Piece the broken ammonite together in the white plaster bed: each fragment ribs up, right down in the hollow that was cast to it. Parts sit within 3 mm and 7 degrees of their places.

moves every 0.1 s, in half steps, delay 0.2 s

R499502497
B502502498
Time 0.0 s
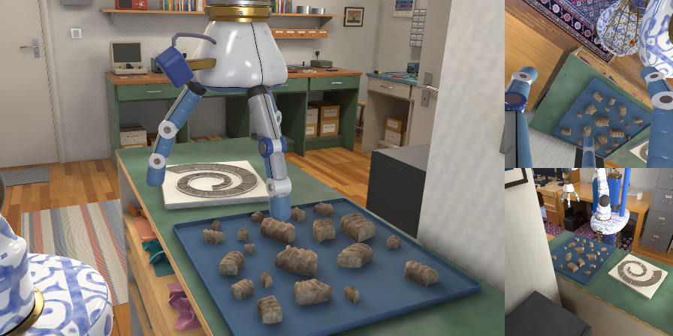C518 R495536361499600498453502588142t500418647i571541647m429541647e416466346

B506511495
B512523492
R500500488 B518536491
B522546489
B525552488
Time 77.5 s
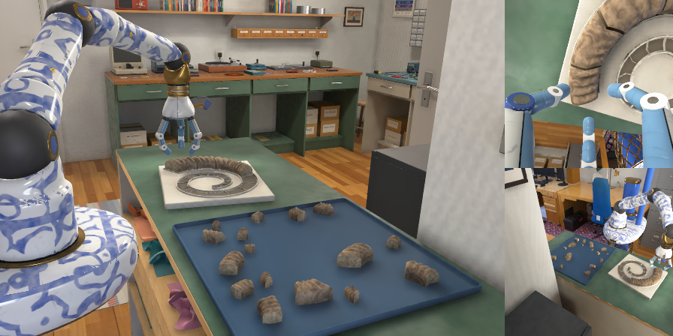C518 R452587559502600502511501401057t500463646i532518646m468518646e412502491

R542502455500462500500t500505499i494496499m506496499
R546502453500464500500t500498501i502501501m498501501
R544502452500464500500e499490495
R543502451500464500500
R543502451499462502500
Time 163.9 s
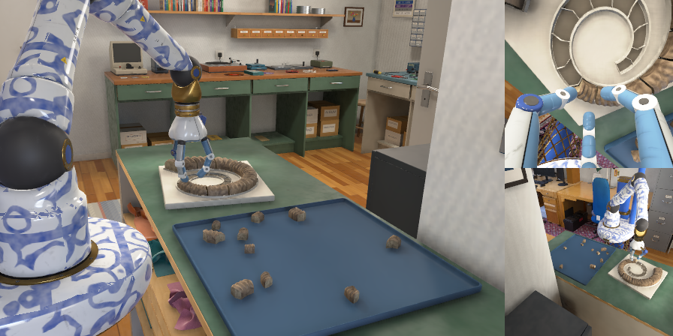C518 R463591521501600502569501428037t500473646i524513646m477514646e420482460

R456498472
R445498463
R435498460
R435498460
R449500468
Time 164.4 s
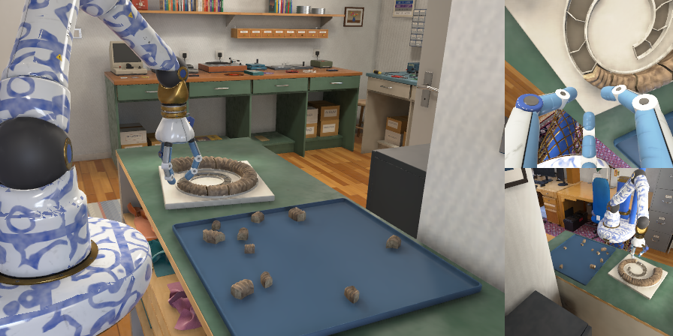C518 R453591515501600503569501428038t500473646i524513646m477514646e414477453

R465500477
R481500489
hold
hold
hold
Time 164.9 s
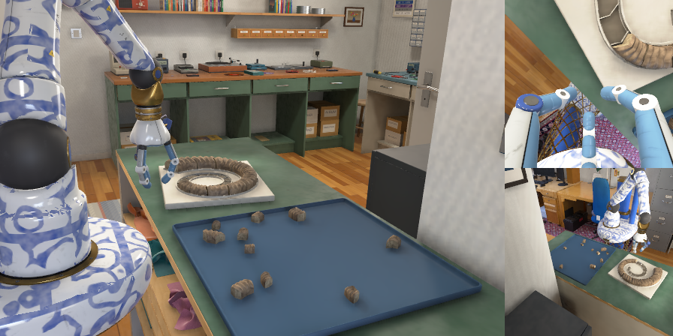C518 R443591509501600503569501428038t500473646i524513646m477514646e411474448

R504480493t500498500i501501500m498501500
R511464493
R529472489
R547492486
R568500482
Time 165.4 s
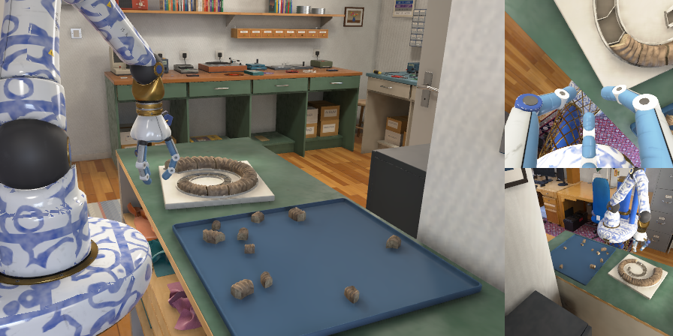C518 R444588509501600503569501428040t500472646i524514646m476514647e412473446

R586502476
R593502471
R595504472
R593502471e540536551
R594500469e543538550
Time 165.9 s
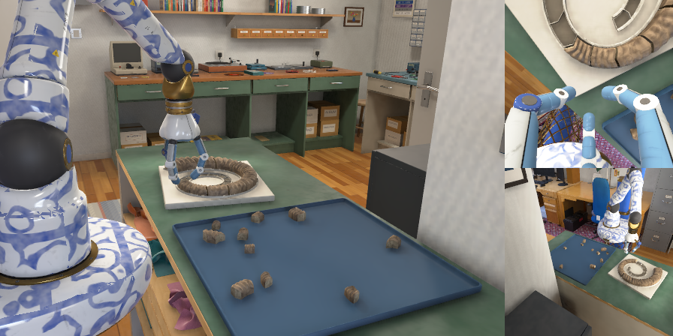C518 R466587504501600502569501428041t500471646i525514646m475515647e422474449

R597500469e548538549
R596502470e553540547
R598500471e557544545
R599500472e561548542
R602500472e565554540
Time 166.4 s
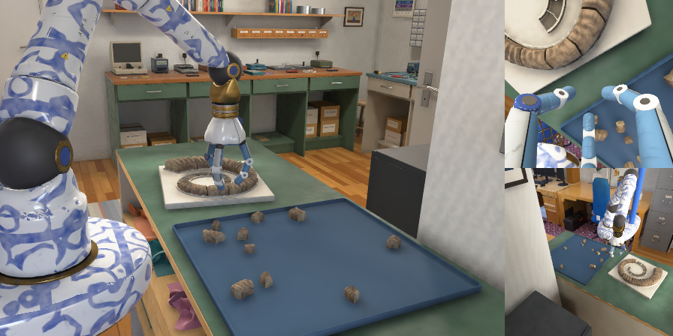C518 R492587497500600502569501428041t500471646i525514646m475515647e435479453

R602504472e568558538
R591516474e567560537
R579528476e563562534
R560530480e552558530
R542526483e540550526
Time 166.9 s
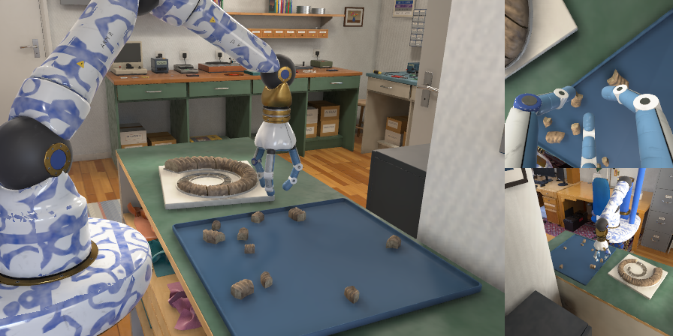C518 R519589491500600502569501428041t500471646i525514646m475515647e452488457

R524524486e527544525
R513520494e517540526
R505512496e511532525
Re506526522
hold
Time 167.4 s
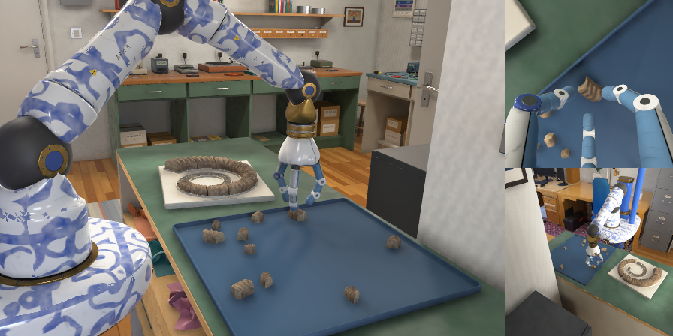C518 R528596488501600502569501428041t500471646i525514646m475515647e458493458

hold
R498510496502498501500
R498522496
R498526496
R498524496
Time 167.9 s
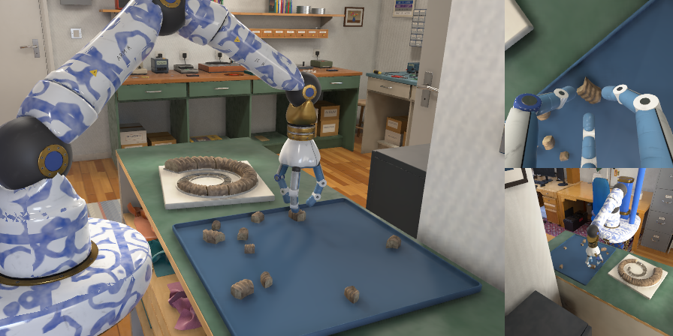C518 R528597488501600503570502428041t500471646i525514646m475515647e459494458

R498518496
R498510496
R500506496
R500502496
hold
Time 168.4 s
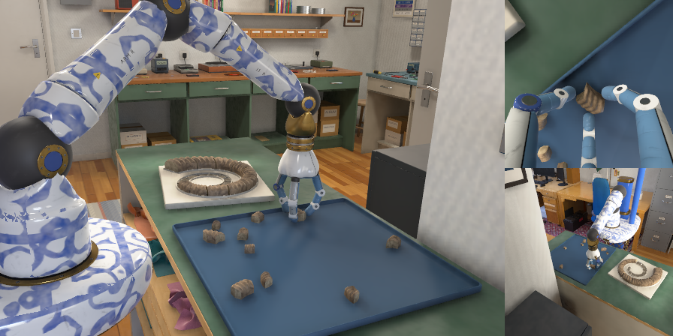C518 R528602489500600503570502428041t500471646i525514646m475515647e460496459

R498500496t500502500i498499500m502499500
Rt500504500i496498500m504497500
Rt500504500
Rt500504500i496498500m504497500
Rt500504500i496498500m504498500
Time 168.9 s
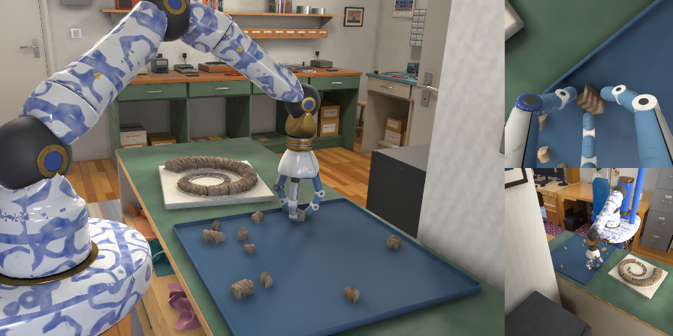C518 R528602489500600503570502428035t500475646i522513647m478513647e460496459

Rt500504500i496497500m504498500
Rt500504500i500500499m501500500
Rt500501500i498499499m503499499
Rt500503498i493497497m507496497
Rt500503498i491495497m509495496
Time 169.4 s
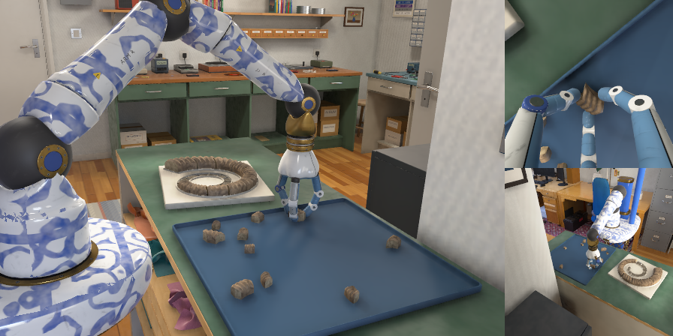C518 R528602489500600503570502428029t500479647i521512647m480511647e460496459

Rt500504498i491496497
hold
Rm508497497
Ri492498497
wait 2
R500498496
R500494496
R499486497
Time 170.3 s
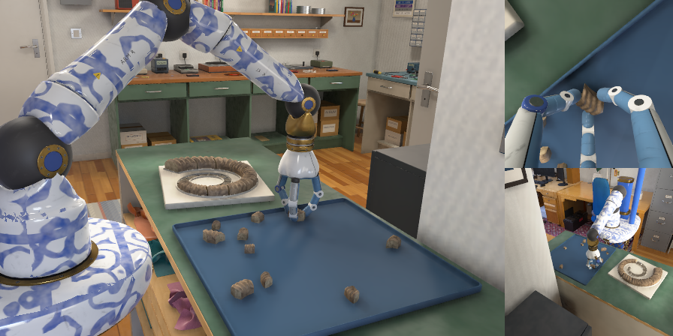C518 R528602489500600503570502428027t500479646i519510646m480510646e460496459

R497478498
R494464499
R490452501500502500500
R475450511500506500500
R457454521500508500500
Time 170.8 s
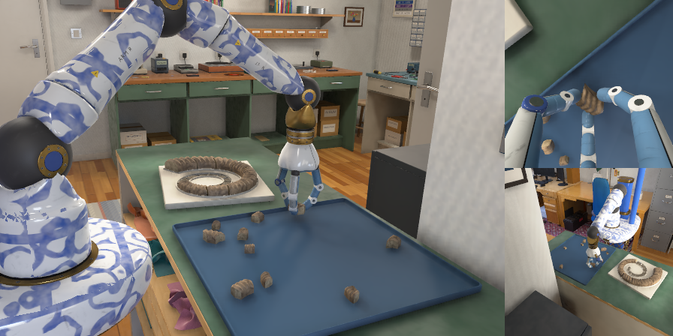C518 R527595489501600503570502428027t500479646i519510646m480510646e457492457

R439470534500512500500
R425486542500516500500
R414496549499516502500i491498497m509498497
R406498554499518502500
R403498552500518500500e442518545
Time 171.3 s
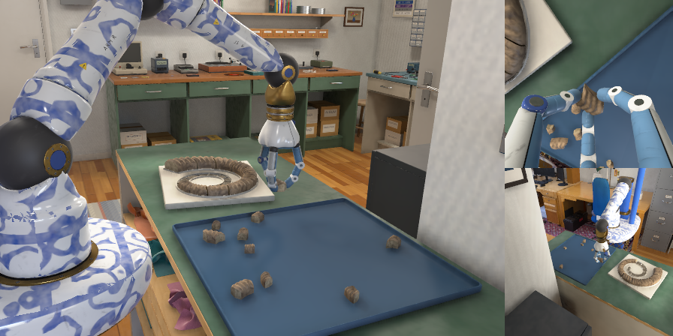C518 R515587497501600503563502422027t500479646i519510646m480510646e447487457

R402496549500518500500t500503499
R401498551500518500500i491498497
R403502552500518500500
R403502552500520500500
R404502550502520501500
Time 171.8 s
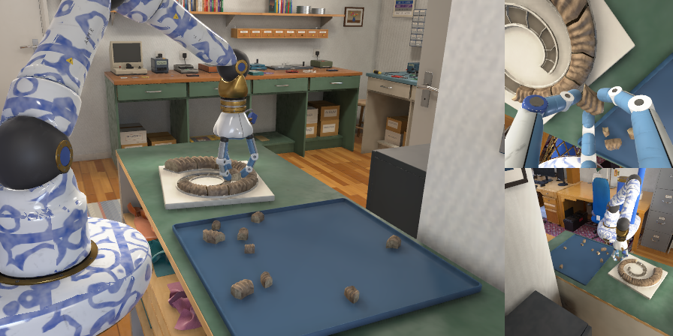C518 R486587513502600502547501412027t500480646i519511646m481511647e427484461

R414502549502516501500
R425500545500514500500
R442498536500512500500
R458500524502508501500
R473510514502506501500
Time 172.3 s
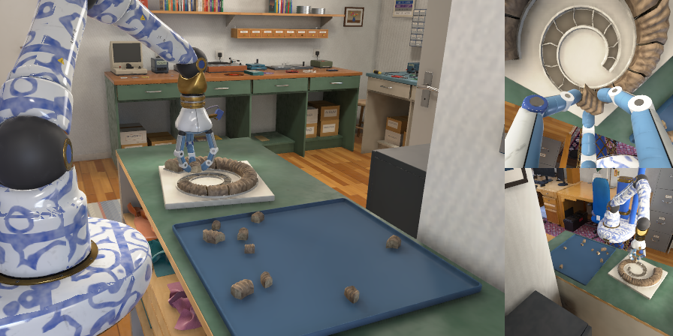C518 R463587527502600502532501405027t500480646i519511646m481511647e415486464

R484520507i491499497
R492530502t500502500
R497538498
R499534497i491498497
R498528496t500502499
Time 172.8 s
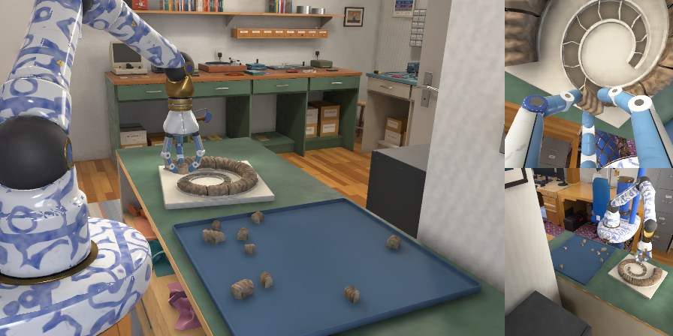C518 R457592531502600502529501404027t500480646i519511646m480511647e414489467

R499516495
hold
R500500496
hold
hold
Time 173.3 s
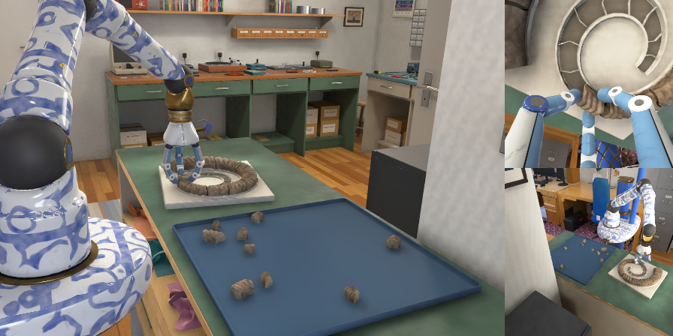C518 R457597531502600502529502404027t500480646i519511647m480511647e414491469

R498502492500496500500
R497504489500492500500
R498504492m510498496
R498504496t500501500i493499498m507499498
R498502496i498500499m502499499
Rt500499500i501500500m499500500
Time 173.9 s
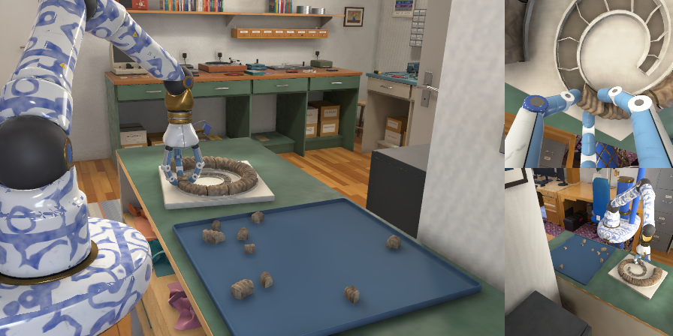C518 R457598530501600502532501405027t500480646i519511647m480511647e414490468

Rt500498500i501501500
Rt500497500i501501500m499501500
Rt500497500i502501500m498501500
Rt500497500i503502500m497502500
Rm498501500
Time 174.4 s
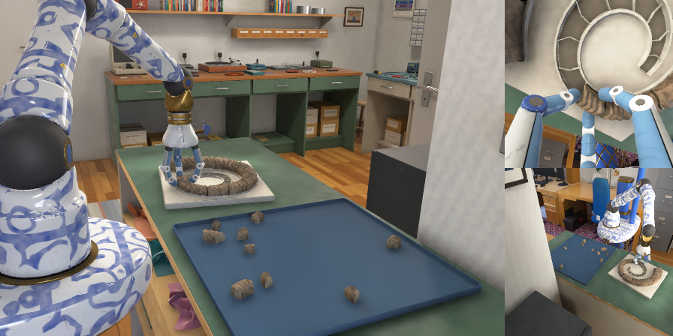C518 R457599530501600502532501405031t500478646i521512647m479511647e414491468

Rt500498500i501501500
Rm500501500
hold
R501500491500492500500
R504500486500482500500t500499501
R505498484501480498500
